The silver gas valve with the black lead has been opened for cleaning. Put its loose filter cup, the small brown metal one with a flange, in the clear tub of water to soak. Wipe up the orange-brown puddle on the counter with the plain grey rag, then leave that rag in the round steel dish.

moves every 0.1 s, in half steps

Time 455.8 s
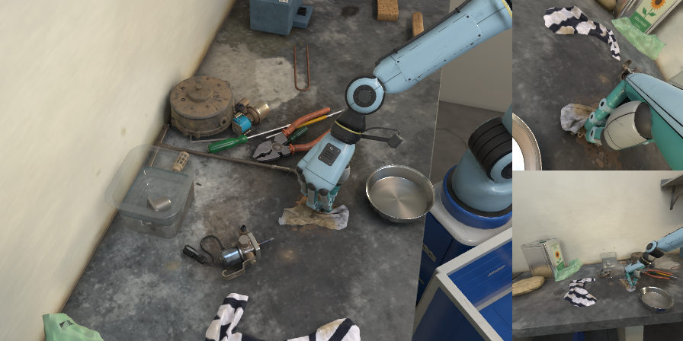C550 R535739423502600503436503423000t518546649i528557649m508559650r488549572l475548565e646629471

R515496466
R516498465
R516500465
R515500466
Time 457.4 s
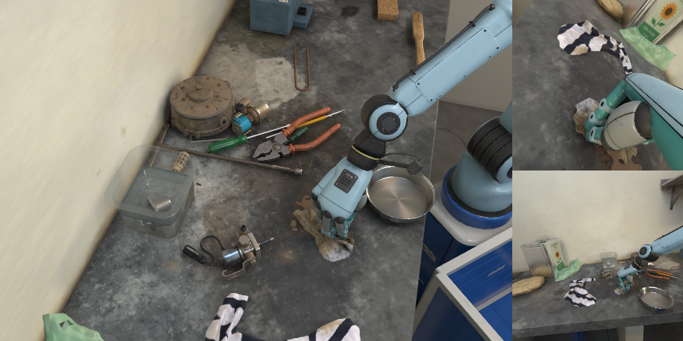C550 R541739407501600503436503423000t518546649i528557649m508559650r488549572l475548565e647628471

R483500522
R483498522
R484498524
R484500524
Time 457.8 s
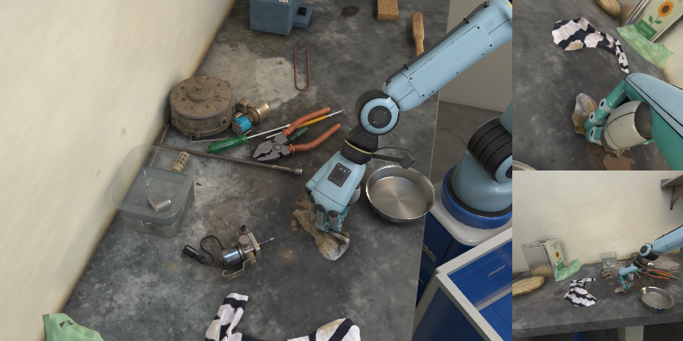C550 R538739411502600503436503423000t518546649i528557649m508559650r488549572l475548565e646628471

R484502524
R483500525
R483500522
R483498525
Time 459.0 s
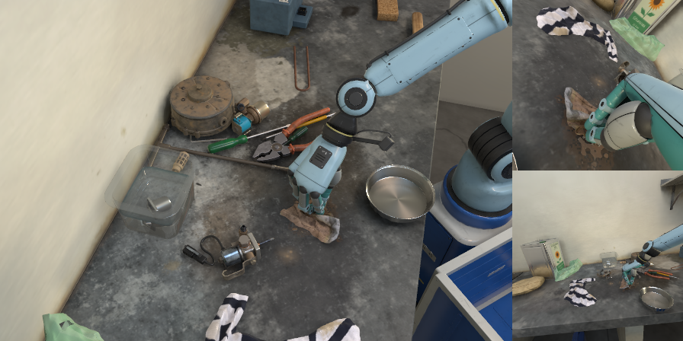C550 R530739422501600502436503423000t518546649i528557649m508559650r488549572l475548565e642629470

R486500525
R486500525
R484500524
R484500524
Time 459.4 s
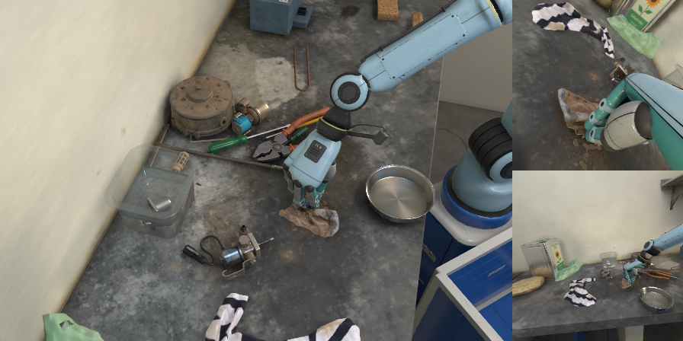C550 R528739426502600503436503423000t518546649i528557649m508559650r488549572l475548565e640629471

R483498522
R483498522
R483500522
R486500522
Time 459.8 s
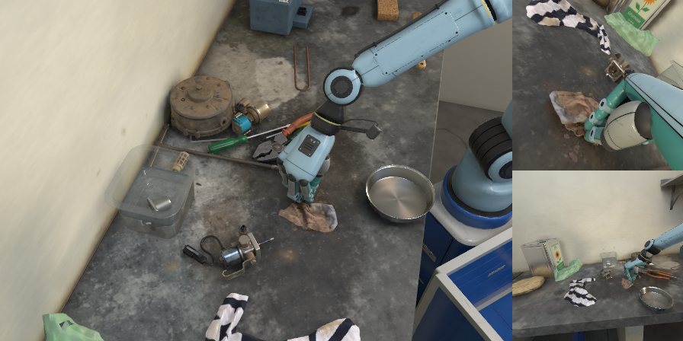C550 R525739430501600503436503423000t518546649i528557649m508559650r488549572l475548565e638630471

R486500522
R484500524
R486500522e484494501
R490500515
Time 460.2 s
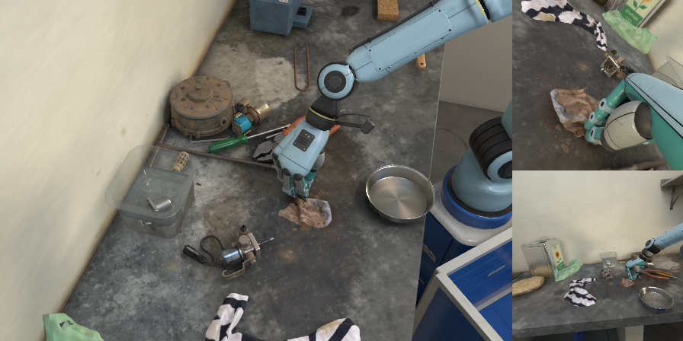C550 R522739434501600503436503423000t518546649i528557649m508559650r488549572l475548565e636630471

hold
hold
hold
hold
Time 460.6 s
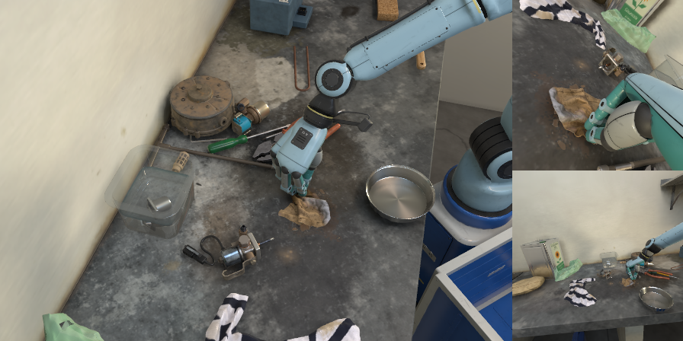C550 R521739435501600503436503423000t518546649i528557649m508559650r488549572l475548565e635629471

R504500490
R509500477
R512500466
R512498463
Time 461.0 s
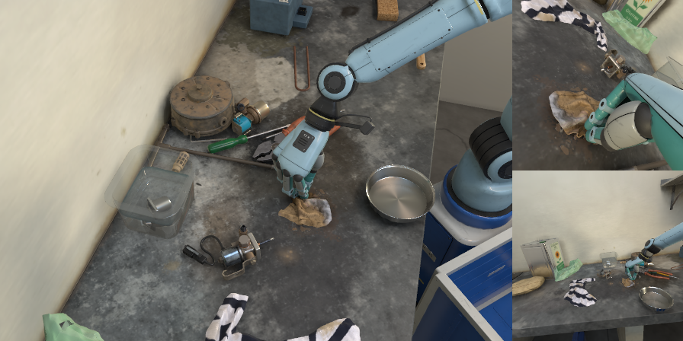C550 R522739432502600503436503423000t518546649i528557649m508559650r488549572l475548565e636629471

R510498462
R512498463
R512500461
R510500462
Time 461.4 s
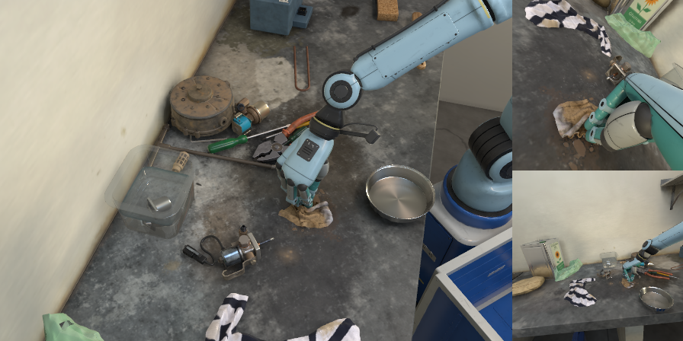C550 R524739426501600503436503423000t518546649i528557649m508559650r488549572l475548565e637629470

R512500461
R513500462
R513500462
R512500463
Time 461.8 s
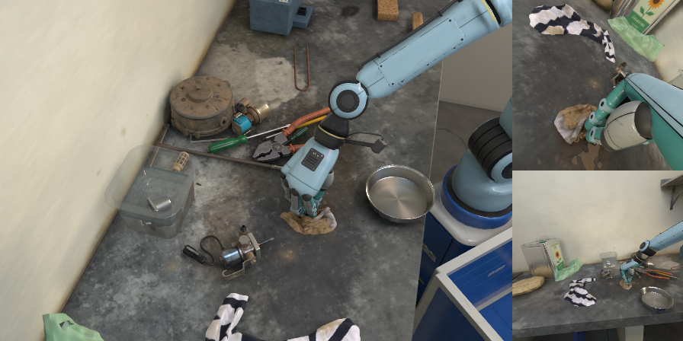C550 R526739420501600503436503423000t518546649i528557649m508559650r488549572l475548565e637629469

R510502462
R510502462
R512500461
R513498462
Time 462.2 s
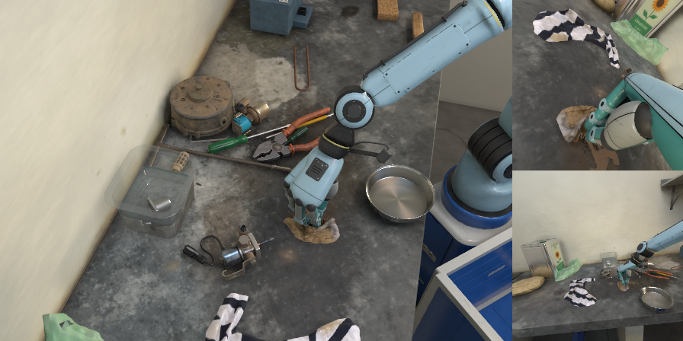C550 R528739413501600503436503423000t518546649i528557649m508559650r488549572l475548565e637628468

R513500462
R512500463
R512500463
R512500463
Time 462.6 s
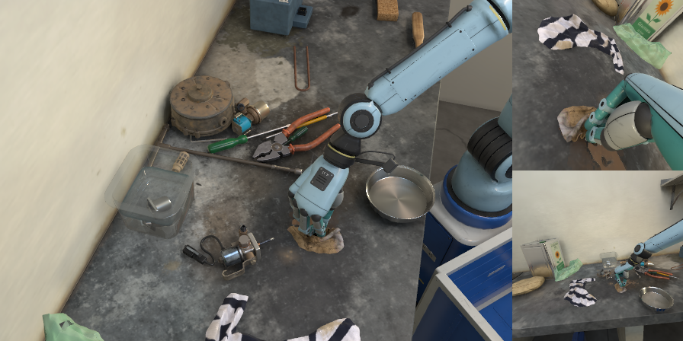C550 R530739407501600503436503423000t518546649i528557649m508559650r488549572l475548565e638628468

R513500462
R510500462
R505500473
R496500487
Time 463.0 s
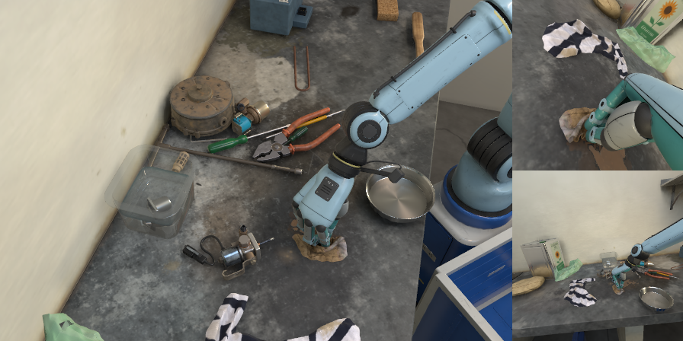C550 R532739401501600503436503423000t518546649i528557649m508559650r488549572l475548565e637628467

R489500503
R486498514
R484498521
R484498524
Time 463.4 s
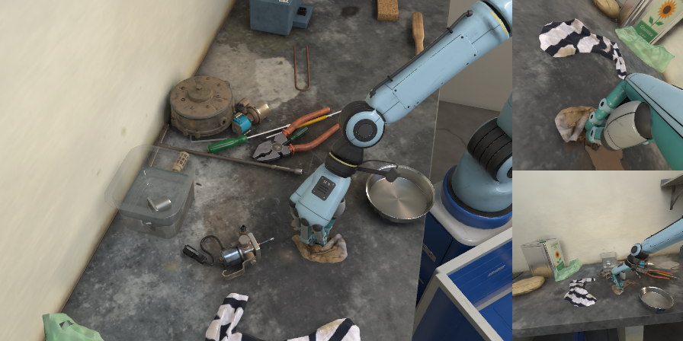C550 R530739402501600503436503423000t518546649i528557649m508559650r488549572l475548565e636628466

R484500524
R484500524
R487500524
R487500524
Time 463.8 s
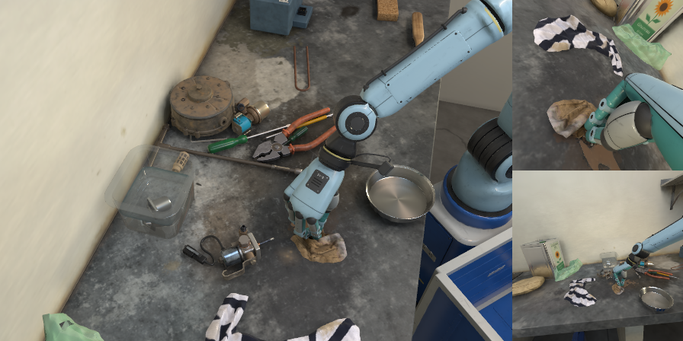C550 R527739407501600503436503423000t518546649i528557649m508559650r488549572l475548565e635629467

R487500524
R486500525
R486500522
R487500524
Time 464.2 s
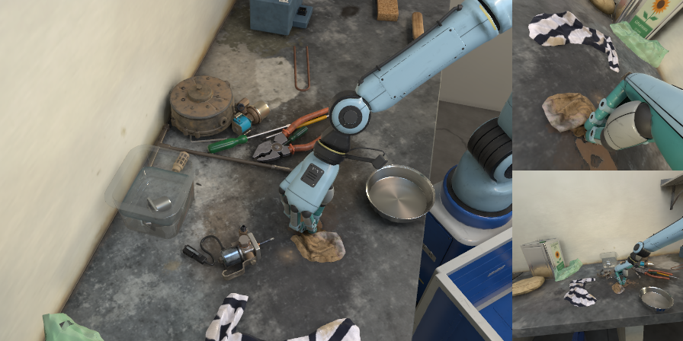C550 R525739411501600503436503423000t518546649i528557649m508559650r488549572l475548565e634629467

R486500525
R486500525
R486500525
R487500524
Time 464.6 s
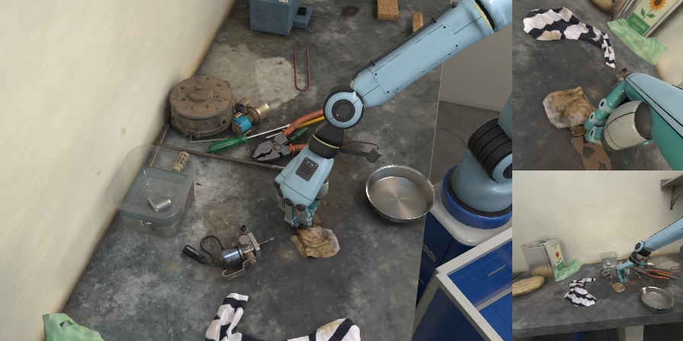C550 R522739415501600503436503423000t518546649i528557649m508559650r488549572l475548565e633629468

R487500524
R486502522
R484502524
R484502524
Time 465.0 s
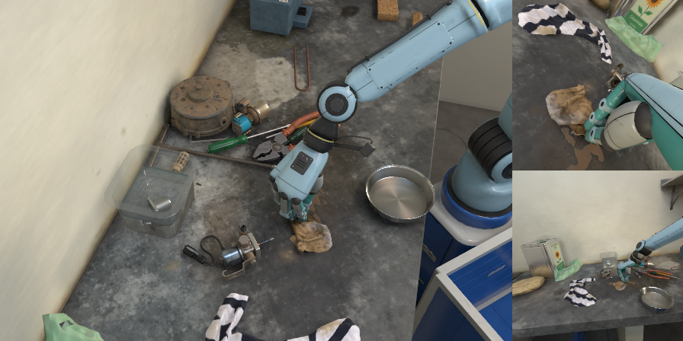C550 R520739418501600503436503423000t518546649i528557649m508559650r488549572l475548565e632630468

R484502524
R484500524
R486500525
R486498525
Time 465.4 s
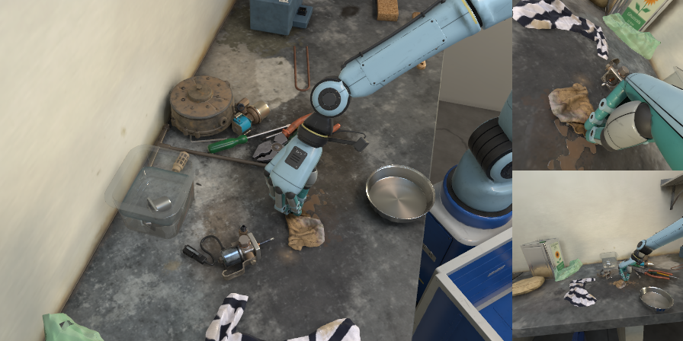C550 R518739422501600503436503423000t518546649i528557649m508559650r488549572l475548565e630630468

R486500525
R484500524
R484500524
R486500525
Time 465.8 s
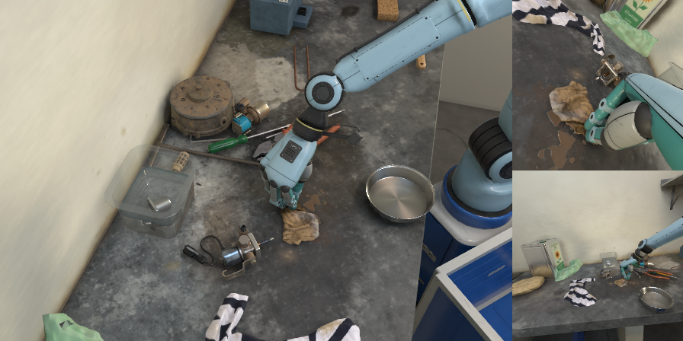C550 R515739426501600503436503423000t518546649i528557649m508559650r488549572l475548565e628630469

R486500525
R488498522
R493498515
hold
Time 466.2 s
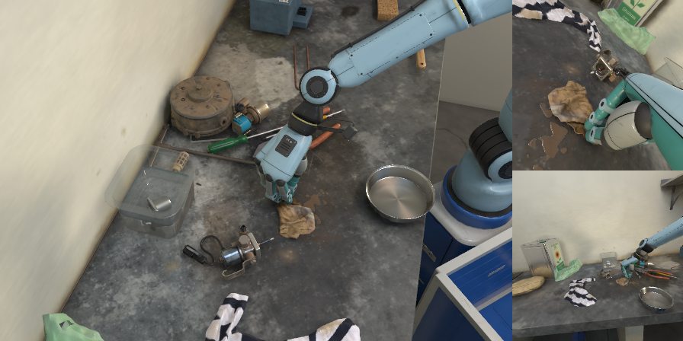C550 R513739430501600503436503423000t518546649i528557649m508559650r488549572l475548565e627631469

R499500504
hold
hold
hold
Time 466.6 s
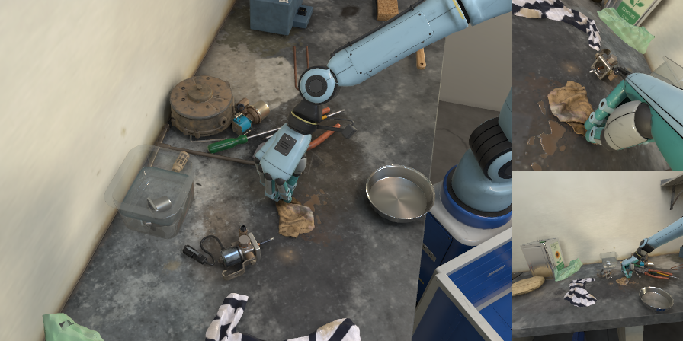C550 R513739431501600503436503423000t518546649i528557649m508559650r488549572l475548565e627631470

R507500502
R515500504
R521498507
R523498509
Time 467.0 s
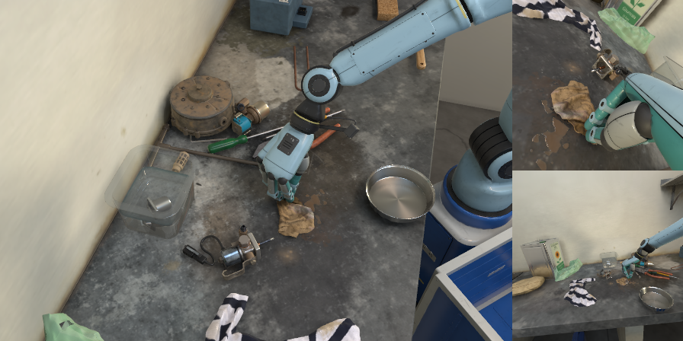C550 R515739431501600503436503423000t518546649i528557649m508559650r488549572l475548565e629630470

R523498509
R524500507
R524500507
R523500509
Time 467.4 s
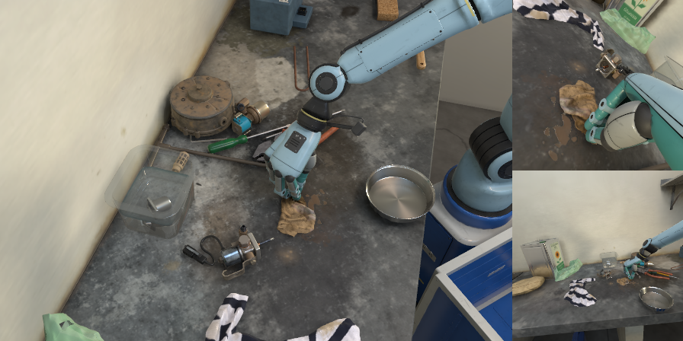C550 R518739433501600503436503423000t518546649i528557649m508559650r488549572l475548565e632630470

R523498509
R523498509
R523500509
R521500510
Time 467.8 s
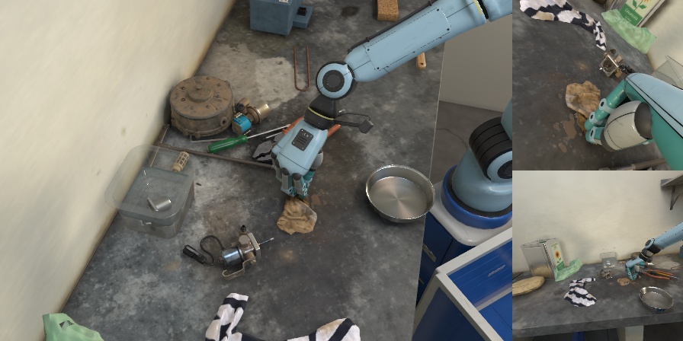C550 R522739434501600503436503423000t518546649i528557649m508559650r488549572l475548565e636629471

R521500510
R521500510
R521500510
R520500509
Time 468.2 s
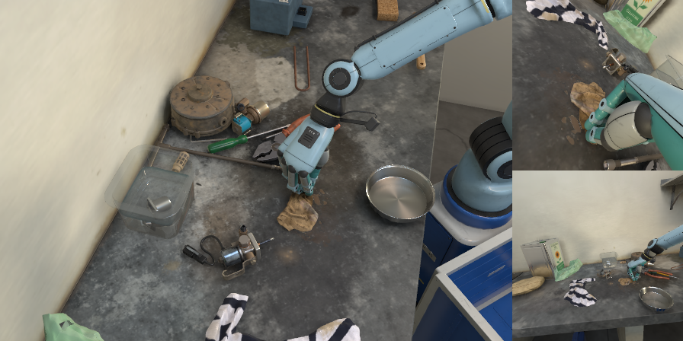C550 R525739436501600503436503423000t518546649i528557649m508559650r488549572l475548565e639629471

R520500509
R520500509
R521500510
R521500510
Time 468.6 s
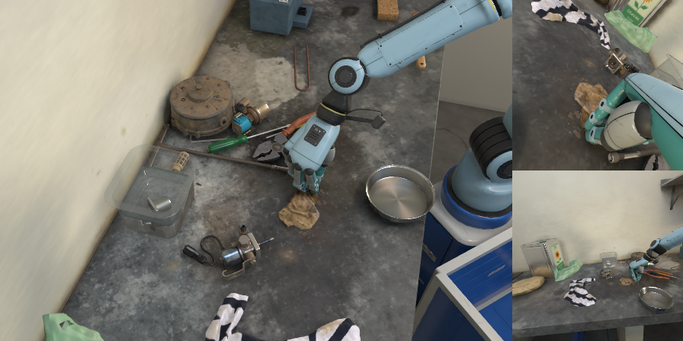C550 R529739437501600503436503423000t518546649i528557649m508559650r488549572l475548565e642629472

R521500510
R520500509
R518500510
R520500512
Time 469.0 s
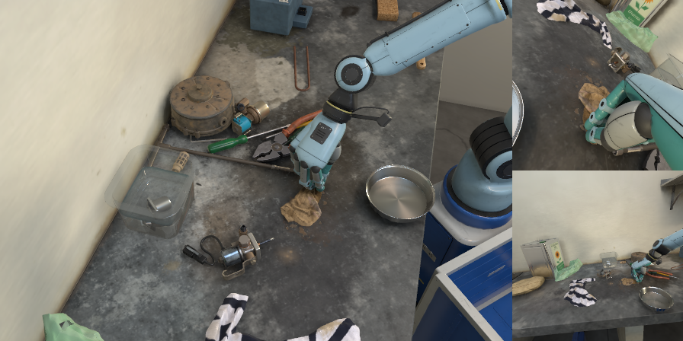C550 R532739439501600503436503423000t518546649i528557649m508559650r488549572l475548565e646629472

R520498512i500498499
R521500510
R520500509
R521502510
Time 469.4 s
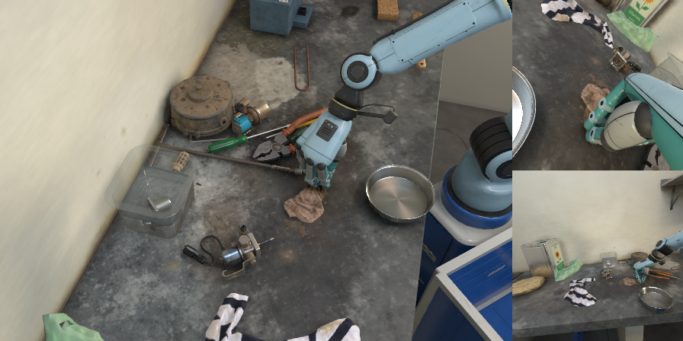C550 R535739441501600503436503423000t518546649i529557648m508559650r488549572l475548565e649629472

R521500510
R521500510
R521500510
R520500509
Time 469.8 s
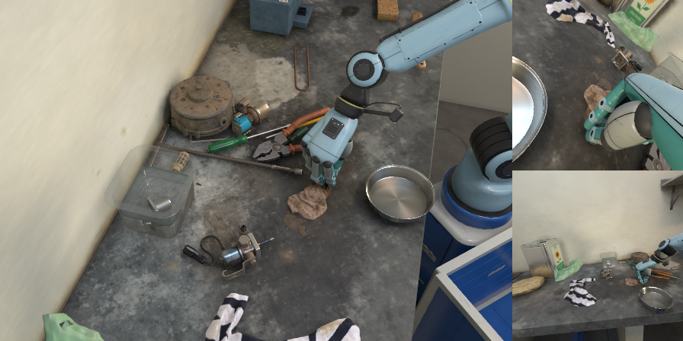C550 R539739442501600503436503423000t518546649i529557648m508559650r488549572l475548565e653629472

R514500506
hold
hold
R501500501
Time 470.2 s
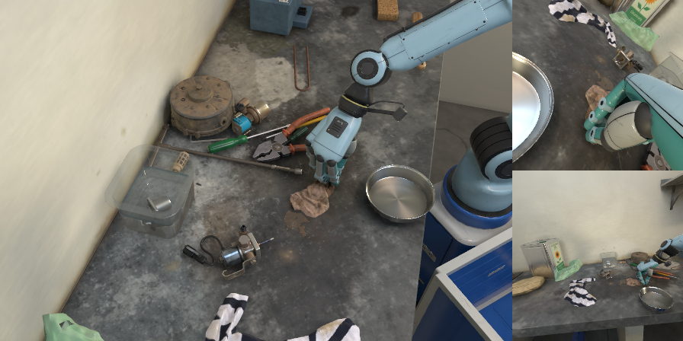C550 R540739443501600503436503423000t518546649i529557648m508559650r488549572l475548565e654629473

hold
hold
R507498504
R515496507
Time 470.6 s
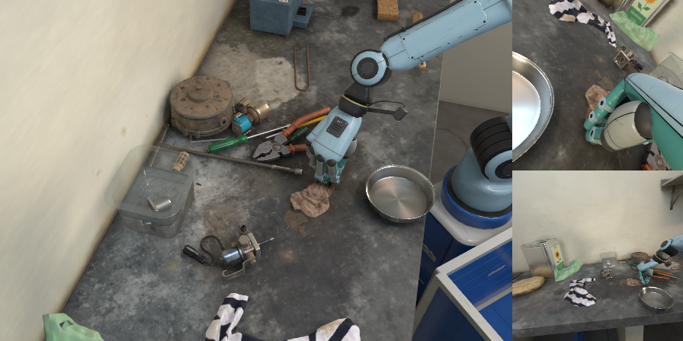C550 R541739443501600503436503423000t518546649i529557648m508559650r488549572l475548565e655629473

R522496512
R524498513
R522498514
R522498514
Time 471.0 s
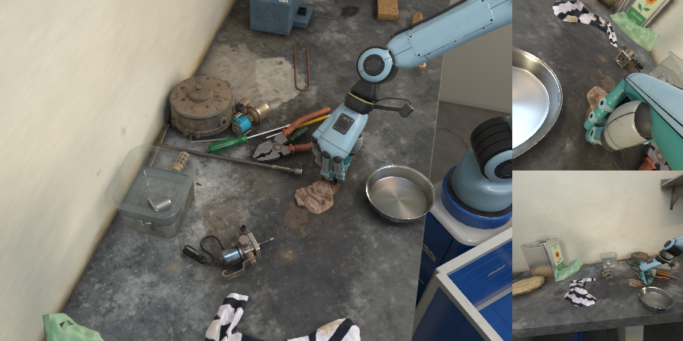C550 R544739445501600503436503423000t518546649i529557648m508559650r488549572l475548565e659629472

R522494514
R524490513
R524482513
R520470512
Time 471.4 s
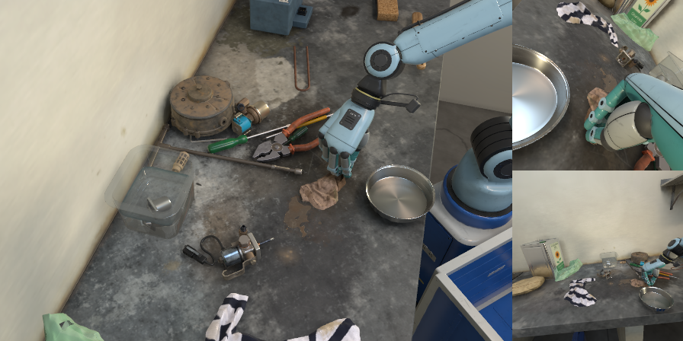C550 R548738447501600503436503423000t518546649i529557648m508559650r488549572l475548565e663630472

R515448507
R513424502
R509404497
R506396494
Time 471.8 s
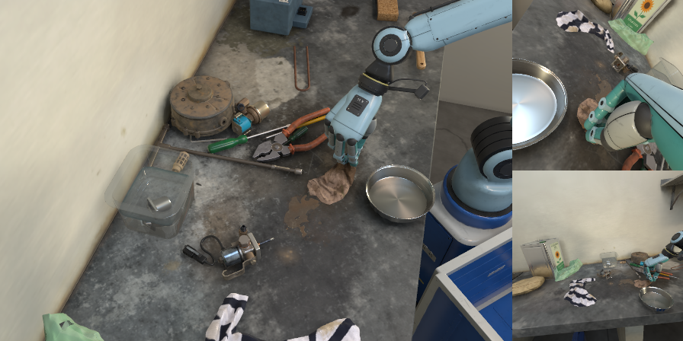C550 R550727448501600503436503423000t518546649i529557648m508559650r488549572l475548565e671630472

R506392494
R507390493
R510390493
R514394489
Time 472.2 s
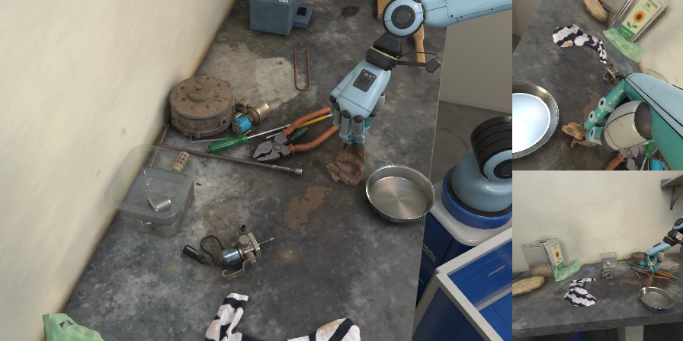C550 R551709447501600503436503423000t518546649i529557648m508559650r488549572l475548565e677630472

R526402478
R540412464
R560432450
R576454440
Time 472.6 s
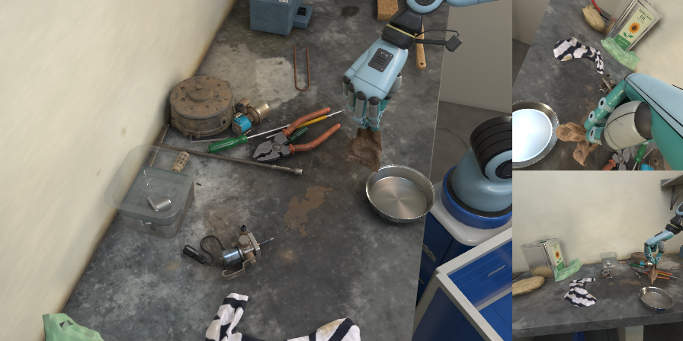C550 R557694442501600503436503423000t518546649i529557648m508559650r488549572l475548565e685631474

R587474432
R587486432
R576494440
R559498454
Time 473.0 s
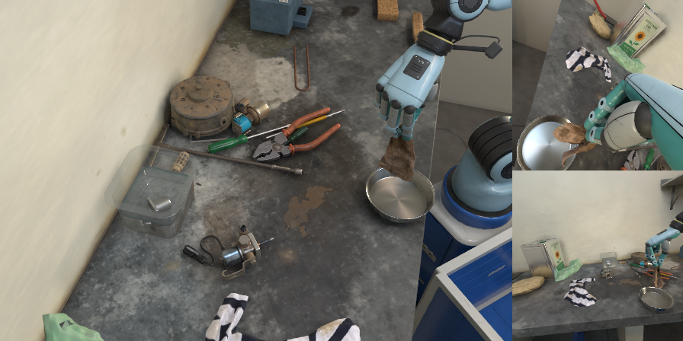C550 R571691432501600503436503423000t518546649i529557648m508559650r488549572l475548565e696635483

R534500472
R517500486
hold
hold
